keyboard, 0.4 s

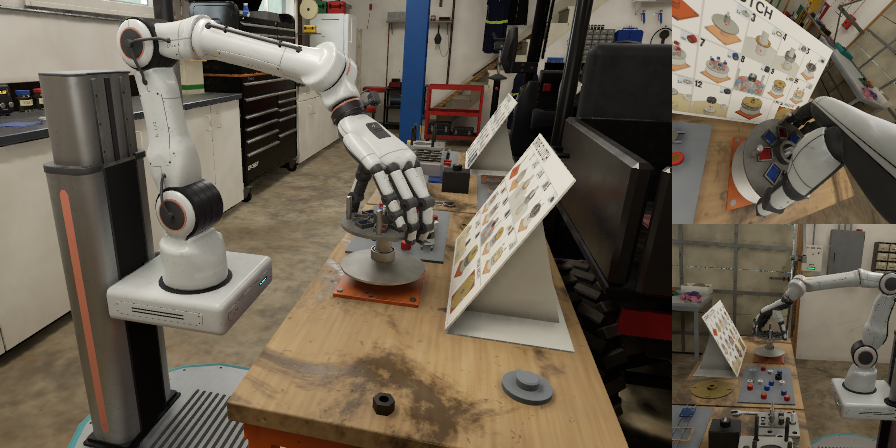R 99 294 864, 1 100 2, 71 1 -70, 136, tips 21 -20 173, 30 153 175, 6 154 176, -17 148 173, -40 146 147. Base. Camera 419, 0 33 94, 100 -1 0

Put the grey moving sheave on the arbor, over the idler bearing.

> f10 w1
